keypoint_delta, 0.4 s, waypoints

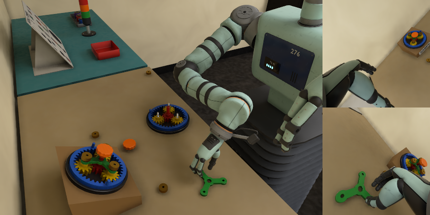R 128 583 483, 1 100 1, -84 1 -54, 25, tips 13 21 104, 18 58 106, 3 58 105. L 214 247 277, 0 100 0, 90 0 44, 81, tips 13 10 103, 18 -89 104, 3 -90 105. Base. Camera 620, 0 60 80, 100 0 0

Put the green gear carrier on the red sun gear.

R502523501503500498494499495t500499500 L500500501499500499499500499 B500500500
